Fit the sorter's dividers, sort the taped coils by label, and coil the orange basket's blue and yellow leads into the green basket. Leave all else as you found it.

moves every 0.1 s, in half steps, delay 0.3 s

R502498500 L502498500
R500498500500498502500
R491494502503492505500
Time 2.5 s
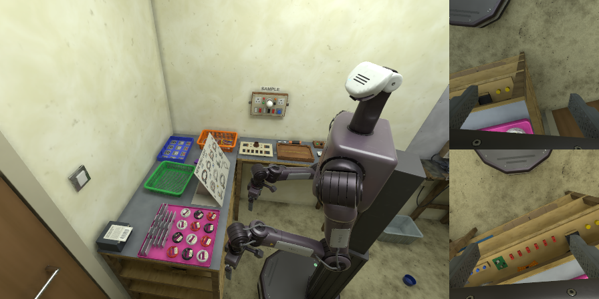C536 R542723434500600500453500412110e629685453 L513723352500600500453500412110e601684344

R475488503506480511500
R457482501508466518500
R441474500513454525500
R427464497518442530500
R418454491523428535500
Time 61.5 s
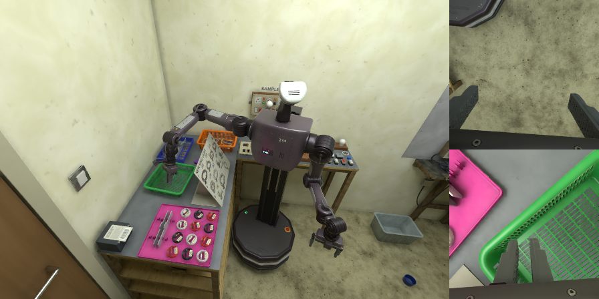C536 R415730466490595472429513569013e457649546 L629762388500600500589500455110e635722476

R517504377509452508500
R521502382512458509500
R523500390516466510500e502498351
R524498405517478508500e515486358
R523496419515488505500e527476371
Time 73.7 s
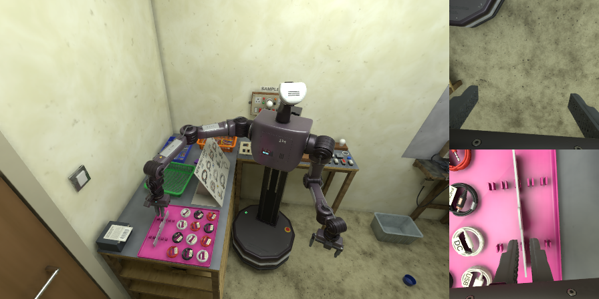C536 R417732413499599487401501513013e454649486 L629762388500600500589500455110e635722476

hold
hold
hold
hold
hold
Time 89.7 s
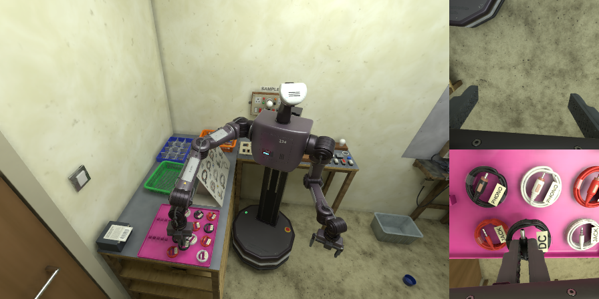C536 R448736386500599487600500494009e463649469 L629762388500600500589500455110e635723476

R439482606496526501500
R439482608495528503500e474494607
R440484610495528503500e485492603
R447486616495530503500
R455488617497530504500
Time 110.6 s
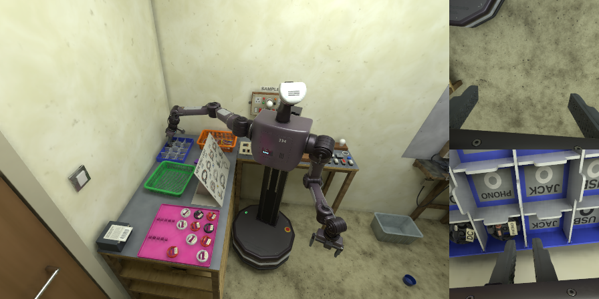C536 R390731585468595503484498401019e485653576 L629762388500600500589500455110e635723475

R539494381497494504500e517518508
R539494380498490502500e506518501
R537496379498486502500
R535500379496484501500
R534500378496482499500
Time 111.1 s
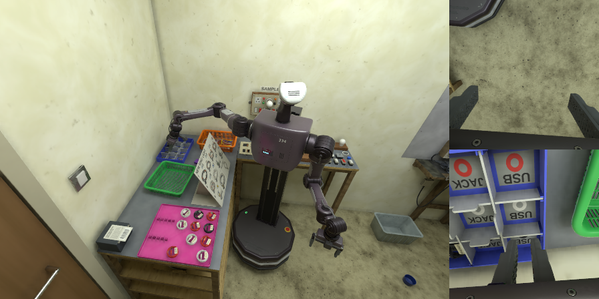C536 R400729553466594501488497401015e491656579 L629762388500600500589500455110e635723475

R532498378496480499500e467506481
R528498377495478497500e457506473
R526496377495478495500e446498464
R524496376495476495500e442492457
R520496375495474495500e437488448
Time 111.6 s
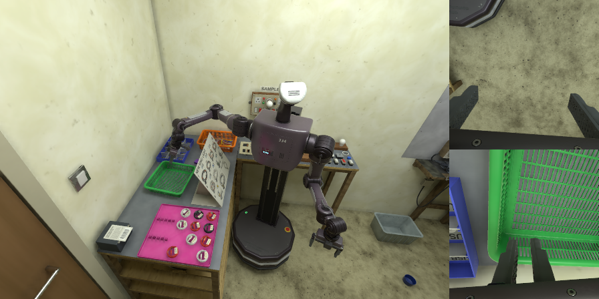C536 R408729518467594492506494400015e484658574 L629762388500600500589500455110e635723475

R517498377497474493500e432486435
R515500377500474492500e429484420
R517500377502474490500
R519500379504472491500
R517502379506470491500
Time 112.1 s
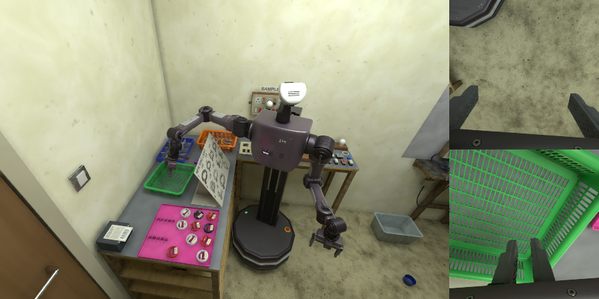C536 R413729483476596483529490405015e466654558 L629762388500600500589500455110e635723476

R515502379506468493500
R513504380508466493500
R510504382509464496500e477480364
R515504380510460500500
R523502382510456502500
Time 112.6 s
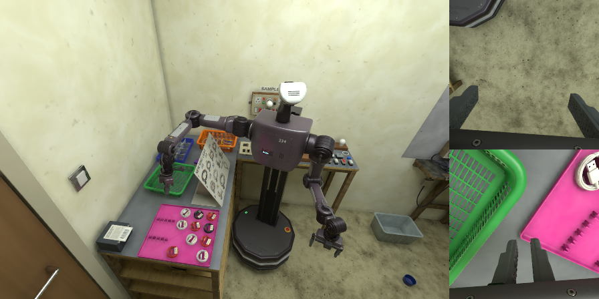C536 R416731449490598484555492417015e451648527 L629762388500600500589500455110e635723476

R548506396511454504500
R572506411512450509500
R594506432510448510500
R609506449509450508500e517492446
R618504465507456506500e518486455
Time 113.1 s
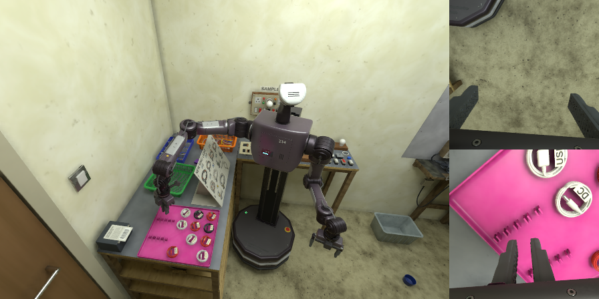C536 R426733418493599492585502448015e452645492 L629762388500600500589500455110e635724476

R621502478505462505500
R622500495505472505500e515488468
R621496507507480504500e520476461
R610504513509488504500e528472453
R591510513509496504500e531486449
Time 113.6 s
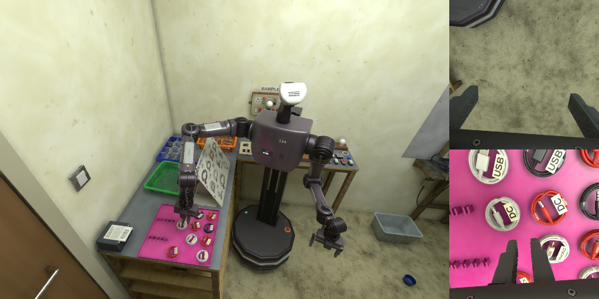C536 R458734409489599495598510485015e456642481 L629762388500600500589500455110e635723476

R558518508e522500464
R526524503502500498500e510512480
R505514503
R500502502
hold
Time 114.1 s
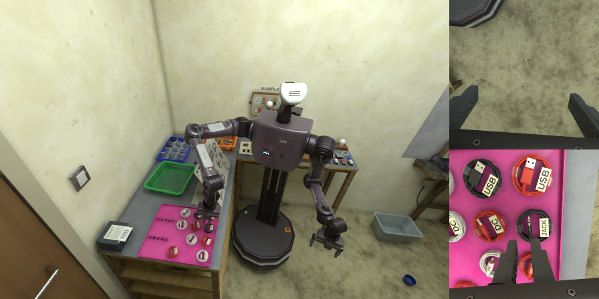C536 R479738411486599501599514491015e462639472 L629762388500600500589500455110e635723476

hold
hold
R502500502
R502506502
R501514504
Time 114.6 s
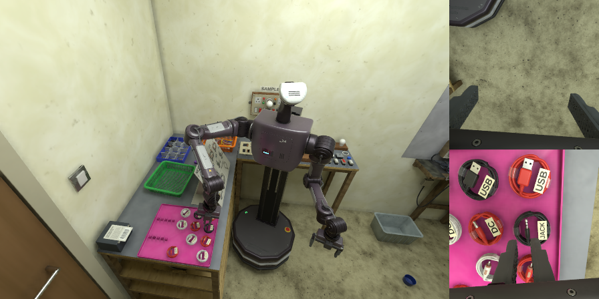C536 R479739411487599501599513491015e462639472 L629762388500600500589500455110e635723476

R499526504
R500540502
R500540502
R500528502
R499514504
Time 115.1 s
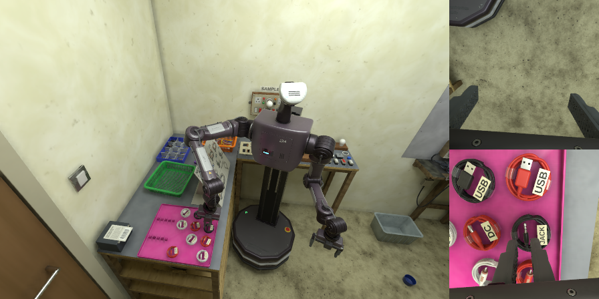C536 R479745411487599501599513491015e462643471 L629762388500600500589500455110e635723476

R502504502
R502500502
R502500502500500500485
hold
hold
hold
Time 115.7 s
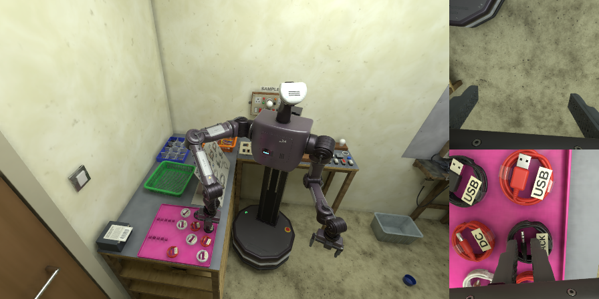C536 R479749412487599501599513491015e462645470 L629762388500600500589500455110e635723476

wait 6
R499500504
R497500504
hold
hold
hold
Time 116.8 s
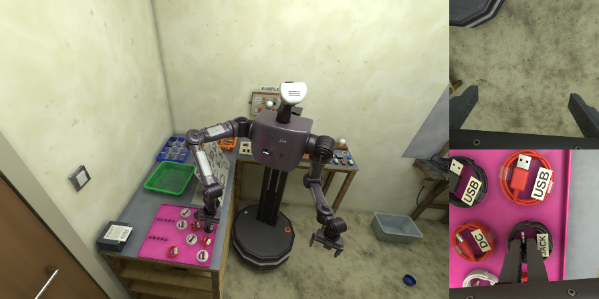C536 R478750412487599501599513491006e462645470 L629762388500600500589500455110e635723476

R502486502
R498468502
R476448497e496470511
R451438492500502502500e495464515
R420448481500506502500e498478508
R395468476502510500500e502492498
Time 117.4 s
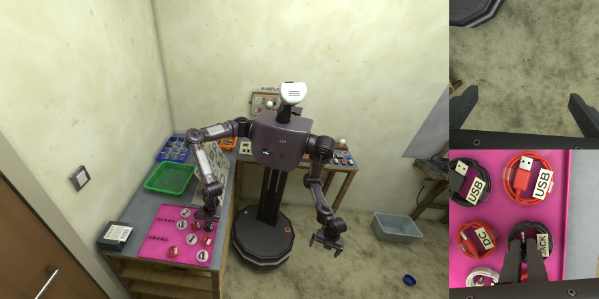C536 R477745412487599501599513491006e461642472 L629762388500600500589500455110e635722476

R382482477503514496500e506504489
R381488483501518496500e510506484
R389492495499524496500
R398492501497528493500
R406498509494534491500
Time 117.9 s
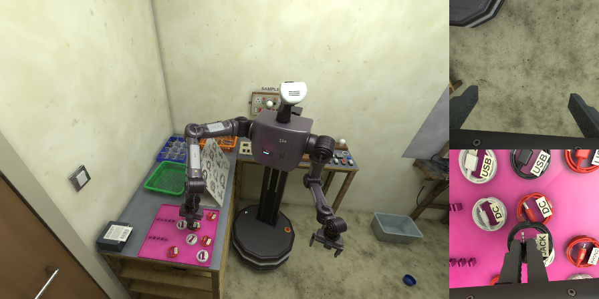C536 R451735406489599504598512482006e462639472 L629762388500600500589500455110e635723476

R411500514490540490500
R413502525488544489500
R419502536486548491500
R438502552486548491500
R459500569488546491500
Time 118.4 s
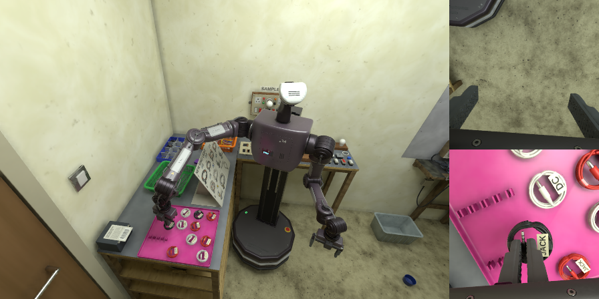C536 R423735408499600501587501452006e463647468 L629762388500600500589500455110e635723476

R478494575489540494500
R491490574488536498500
R498486577490534500500e471492621
R503482584492532498500
R505478595492532500500
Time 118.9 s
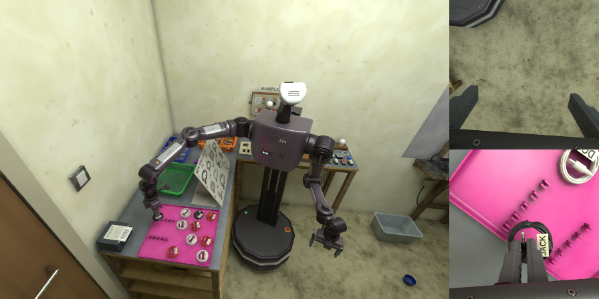C536 R410735424504599487559488420006e452648493 L628762389500600500589500455110e635723476

R504476607493534505500
R507476616493530505500
R510476620494526507500
R509480622498520510500
R509486624500514510500
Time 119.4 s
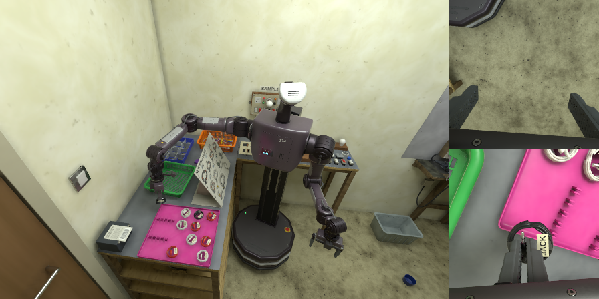C536 R410730450496598479531481407006e452649531 L629762388500600500589500455110e635723476

R503490625502510511500e558526594
R496494626504506511500
R490498625506502511500e561504572
R486502626510498510500e557478561
R480500625510496510500e549476547
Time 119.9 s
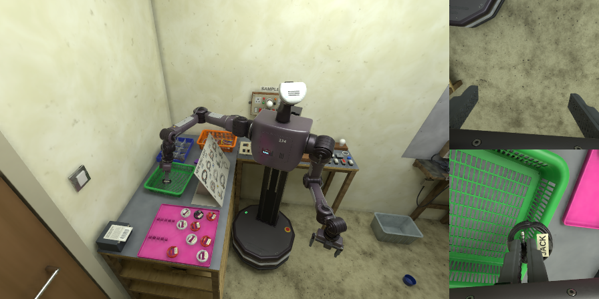C536 R411726485483596479518482403006e468655561 L629762388500600500589500455110e635723476

R474498623512496509500e547484538
R470500624513496505500e534490523
R468500624516496503500
R464500623516496499500
R461500619517496497500
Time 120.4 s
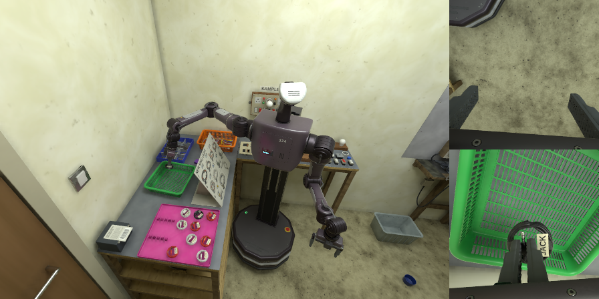C536 R405726520475596488522493403006e481650573 L629762388500600500589500455110e635723475

R458502614515498495500
R458504606514500493500e463474470
R460506594512502490500
R465508581510502492500
R471506572508502493500
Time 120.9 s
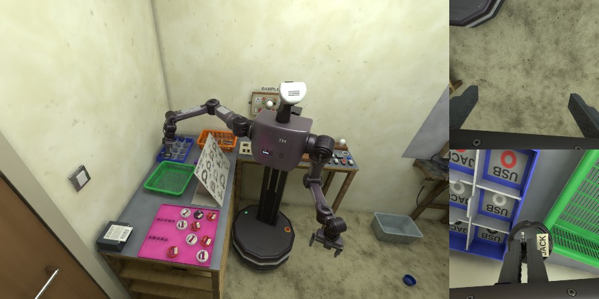C536 R394727553479598501525506403006e478644570 L629762388500600500589500455110e635723475

R476504566505502495500
R478508567505502497500
R478510565504502499500
R487514542504502501500
R494518519
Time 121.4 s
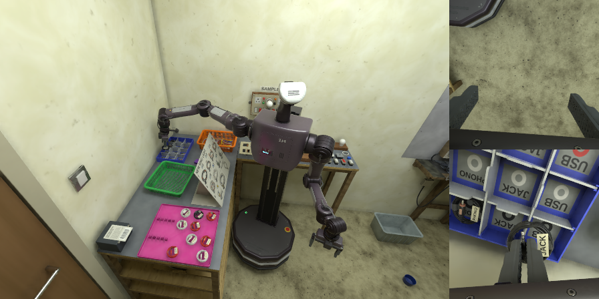C536 R385730575486599508524511404006e465646557 L629762388500600500589500455110e635723475

R502512509
hold
R504496501
hold
hold
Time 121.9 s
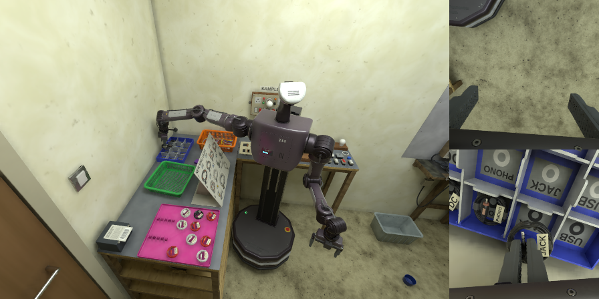C536 R382734583486599510523513404006e461649552 L629762388500600500589500455110e634723476

hold
hold
R506498501
R506498499
hold
hold
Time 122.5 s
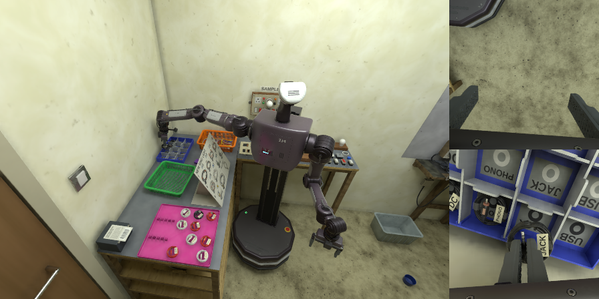C536 R382734583486599510523513404006e461649552 L629762388500600500589500455110e635723476

hold
R506514499
R506534499
R502550500
R502558500
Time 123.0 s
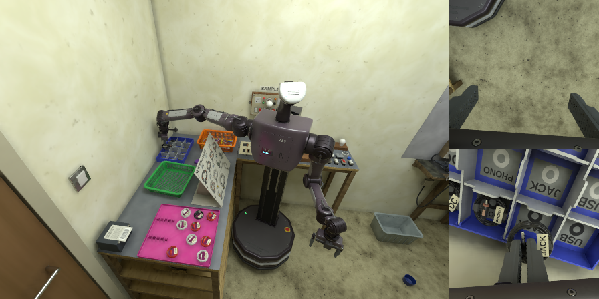C536 R382736583486599510523513404006e461649552 L629762388500600500589500455110e635723476

R502546498
R504526499500500502510
R504510501500500502509
hold
hold
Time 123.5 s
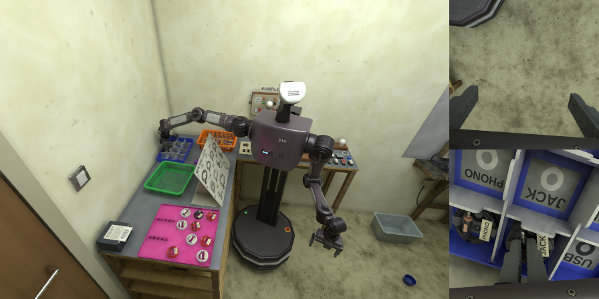C536 R382749582486599510523513404006e460651550 L628762388500600500589500455110e635723475

hold
hold
hold
hold
hold
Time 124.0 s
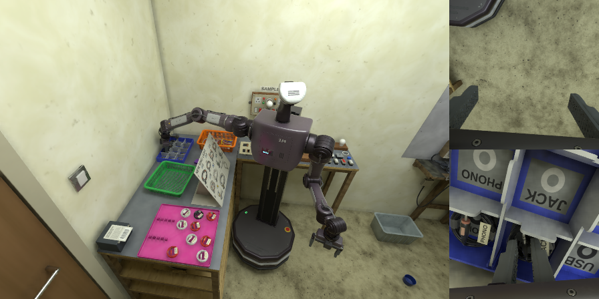C536 R382749583486598510523513404015e460651550 L628762388500600500589500455110e635723476

hold
hold
R502496498
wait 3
R504482501
R504466501
R504450499
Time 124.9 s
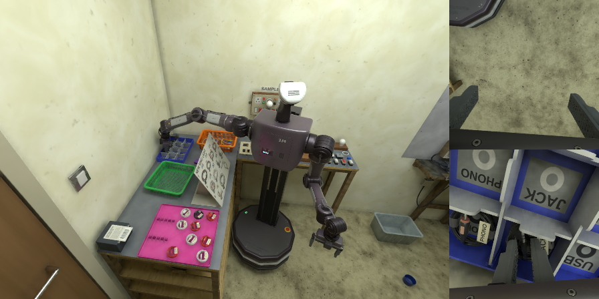C536 R382749582486598510523513404015e460651550 L629762388500600500589500455110e635723476

R508438491
R519442469496500497500
R526450442495498497500
R532460425492496500500
R538470418489496502503
